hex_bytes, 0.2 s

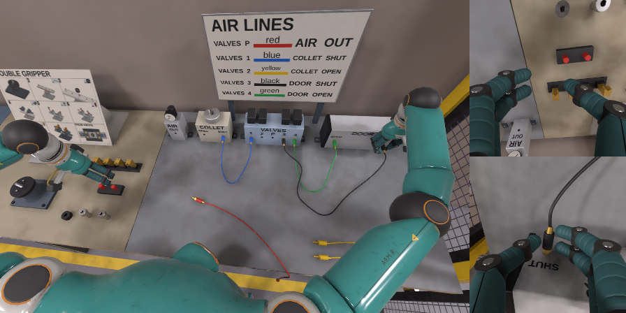R 458 671 430, 12 99 9, -99 12 -3, 17, tips 0 -17 145, 12 17 147, -12 16 147. L -458 568 302, 2 99 10, -96 -1 29, 40, tips 0 29 145, 12 -28 147, -12 -28 146. Base. Camera 732, -7 85 53, 100 8 0

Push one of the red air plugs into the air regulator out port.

800800800800800800D77800800800800800800800800800800800800800800800AF6800800800800800800800800800800800800
